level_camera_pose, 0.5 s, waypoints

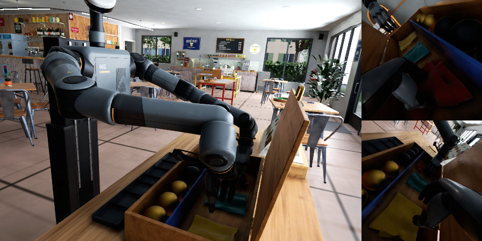R 111 357 530, 0 100 0, 42 0 91, 40, tips 17 18 123, 26 75 124, 6 75 124, -15 75 121. L 256 464 867, 0 100 0, 39 0 92, 49, tips 17 -16 123, 27 -80 124, 6 -81 124, -16 -80 121. Base. Camera 495, 1 26 97, 100 -6 0
R528589382500600500542500591040t500500500i500500500m500500500r500500500 L564616467500600500539500592049t500500500i500500500m500500500r500500500 B500500500

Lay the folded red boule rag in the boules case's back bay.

Rm500500501 L564617468500600500539500592071t499513500i501490500m500491501r500495500
